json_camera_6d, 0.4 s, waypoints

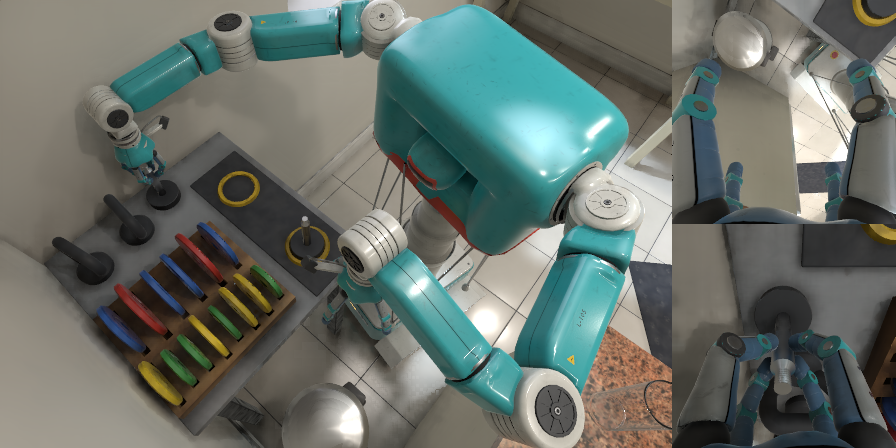R -446 -122 985, -2 48 88, 6 88 -47, 19, tips 0 -16 123, 15 0 123, 0 16 124, -18 0 123. L 43 125 721, -2 47 88, -58 -72 37, 126, tips 0 73 123, 73 0 123, 0 -73 123, -73 0 123. Base. Camera 1670, 2 -47 -88
{"right": {"position": [-0.446, -0.122, 0.985], "rotation": [0.998, -0.046, 0.048, 0.063, 0.879, -0.473], "gripper": 0.019, "thumb": [0.000, -0.016, 0.123], "index": [0.015, 0.000, 0.123], "middle": [0.000, 0.016, 0.124], "ring": [-0.018, 0.000, 0.123]}, "left": {"position": [0.043, 0.125, 0.721], "rotation": [-0.815, 0.504, -0.285, -0.579, -0.725, 0.374], "gripper": 0.126, "thumb": [0.000, 0.073, 0.123], "index": [0.073, 0.000, 0.123], "middle": [0.000, -0.073, 0.123], "ring": [-0.073, 0.000, 0.123]}, "base": [0.000, 0.000, 0.000]}

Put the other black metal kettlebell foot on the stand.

{"right": {"position": [-0.446, -0.122, 0.985], "rotation": [0.998, -0.047, 0.046, 0.063, 0.880, -0.472], "gripper": 0.000, "thumb": [0.000, 0.009, 0.106], "index": [-0.021, 0.000, 0.096], "middle": [0.000, -0.020, 0.095], "ring": [0.017, 0.000, 0.097]}, "left": {"position": [0.044, 0.126, 0.721], "rotation": [-0.815, 0.504, -0.286, -0.579, -0.725, 0.374], "gripper": 0.126, "thumb": [0.000, 0.073, 0.123], "index": [0.073, 0.000, 0.123], "middle": [0.000, -0.073, 0.123], "ring": [-0.073, 0.000, 0.123]}, "base": [0.000, 0.000, -0.001]}
